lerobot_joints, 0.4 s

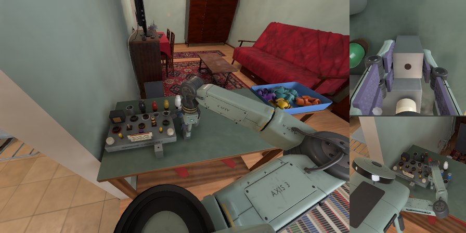R joints 85 100 -81 124 -77 92 -50, 588 -144 55, 0 0 -100, -100 0 0, 34. Torso joints 618. Base. Camera 236 -15 530, 69 -13 -71, -18 -98 0
{"j1.pos": 85.0, "j2.pos": 99.8, "j3.pos": -81.2, "j4.pos": 124.5, "j5.pos": -77.2, "j6.pos": 91.7, "j7.pos": -49.9, "grip.pos": 28, "t1.pos": 618.1, "forward.pos": 0.0, "left.pos": 0.0, "turn_left.pos": 0.0}

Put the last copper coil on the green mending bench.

{"j1.pos": 85.0, "j2.pos": 99.7, "j3.pos": -81.4, "j4.pos": 124.5, "j5.pos": -77.3, "j6.pos": 91.6, "j7.pos": -49.9, "grip.pos": 36, "t1.pos": 618.0, "forward.pos": -0.1, "left.pos": 0.2, "turn_left.pos": 0.0}
